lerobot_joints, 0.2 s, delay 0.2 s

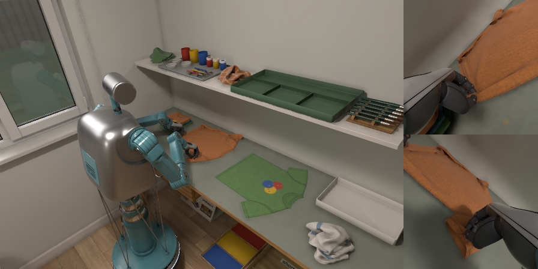R joints 28 12 -49 113 -10 -100 61, 447 -80 813, 0 0 -100, 97 -25 0, 0, tips 16 47 118, 22 58 122, 4 56 121. L joints 42 33 -45 98 22 -72 41, 557 192 814, 1 0 -100, -100 5 -1, 0, tips 17 -47 119, 23 -60 123, 4 -55 121. Torso joints 288. Base. Camera -425 -1249 1875, 54 66 -52, 73 -68 -9
{"right_j1.pos": 28.0, "right_j2.pos": 12.4, "right_j3.pos": -49.0, "right_j4.pos": 113.3, "right_j5.pos": -10.1, "right_j6.pos": -99.8, "right_j7.pos": 60.7, "right_grip.pos": 0, "right_thumb_x.pos": 16.3, "right_thumb_y.pos": 47.0, "right_thumb_z.pos": 118.5, "right_index_x.pos": 21.5, "right_index_y.pos": 57.5, "right_index_z.pos": 122.5, "right_middle_x.pos": 4.2, "right_middle_y.pos": 55.6, "right_middle_z.pos": 121.3, "left_j1.pos": 41.8, "left_j2.pos": 32.5, "left_j3.pos": -44.8, "left_j4.pos": 98.5, "left_j5.pos": 22.0, "left_j6.pos": -71.6, "left_j7.pos": 41.5, "left_grip.pos": 0, "left_thumb_x.pos": 17.4, "left_thumb_y.pos": -46.6, "left_thumb_z.pos": 118.6, "left_index_x.pos": 23.0, "left_index_y.pos": -59.9, "left_index_z.pos": 123.0, "left_middle_x.pos": 4.0, "left_middle_y.pos": -55.3, "left_middle_z.pos": 120.8, "t1.pos": 288.1, "forward.pos": 0.0, "left.pos": 0.0, "turn_left.pos": 0.0}

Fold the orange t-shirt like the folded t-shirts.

{"right_j1.pos": 28.2, "right_j2.pos": 12.4, "right_j3.pos": -48.7, "right_j4.pos": 112.3, "right_j5.pos": -9.8, "right_j6.pos": -98.9, "right_j7.pos": 60.7, "right_grip.pos": 0, "right_thumb_x.pos": 19.8, "right_thumb_y.pos": 71.8, "right_thumb_z.pos": 105.7, "right_index_x.pos": 20.3, "right_index_y.pos": 38.6, "right_index_z.pos": 115.7, "right_middle_x.pos": 5.1, "right_middle_y.pos": 45.6, "right_middle_z.pos": 119.5, "left_j1.pos": 42.3, "left_j2.pos": 31.8, "left_j3.pos": -45.0, "left_j4.pos": 96.8, "left_j5.pos": 22.3, "left_j6.pos": -71.0, "left_j7.pos": 40.9, "left_grip.pos": 0, "left_thumb_x.pos": 20.4, "left_thumb_y.pos": -71.6, "left_thumb_z.pos": 106.0, "left_index_x.pos": 20.3, "left_index_y.pos": -36.9, "left_index_z.pos": 114.4, "left_middle_x.pos": 5.2, "left_middle_y.pos": -47.4, "left_middle_z.pos": 119.4, "t1.pos": 287.9, "forward.pos": 0.0, "left.pos": -0.2, "turn_left.pos": 0.0}
